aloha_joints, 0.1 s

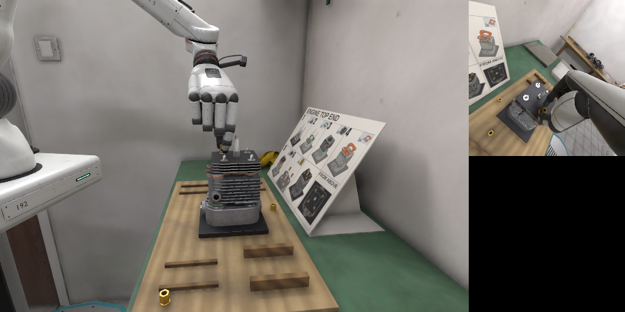R joints -34 16 109 -63 80 94, 548 168 1007, -1 0 -100, 45 -89 0, 7, tips 21 45 177, 22 87 178, 10 60 98, -14 56 86, -31 58 77. Torso joints 549. Base. Camera 686 -410 1144, -18 94 -28, 98 18 -1
[-0.592, 0.276, 1.894, -1.092, 1.389, 1.639, 0.05, 0.021, 0.045, 0.177, 0.022, 0.087, 0.178, 0.010, 0.060, 0.098, -0.014, 0.056, 0.086, -0.031, 0.058, 0.077, 0.549, 0.000, 0.000, 0.000]

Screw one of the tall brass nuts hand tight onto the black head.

[-0.593, 0.219, 1.971, -1.103, 1.256, 1.604, 0.06, 0.021, 0.045, 0.177, 0.022, 0.087, 0.178, 0.009, 0.062, 0.103, -0.013, 0.056, 0.088, -0.031, 0.057, 0.080, 0.548, 0.000, 0.000, 0.000]
